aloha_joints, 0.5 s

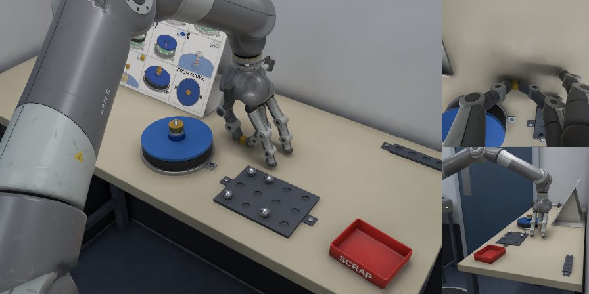R joints -30 60 -29 65 8 73 74, 736 183 23, 0 0 -100, -6 -100 0, 11, tips 0 -19 175, 30 95 176, 0 15 178, -30 95 176. Torso joints 755. Camera -36 -309 701, 64 46 -61, 58 -81 0
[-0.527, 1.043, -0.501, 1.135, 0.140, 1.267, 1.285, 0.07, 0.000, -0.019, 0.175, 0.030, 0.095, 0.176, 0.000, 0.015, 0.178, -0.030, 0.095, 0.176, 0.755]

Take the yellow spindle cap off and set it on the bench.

[-0.527, 1.045, -0.502, 1.133, 0.138, 1.269, 1.285, 0.23, 0.000, -0.034, 0.175, 0.030, 0.108, 0.169, 0.000, 0.030, 0.178, -0.030, 0.108, 0.169, 0.755]
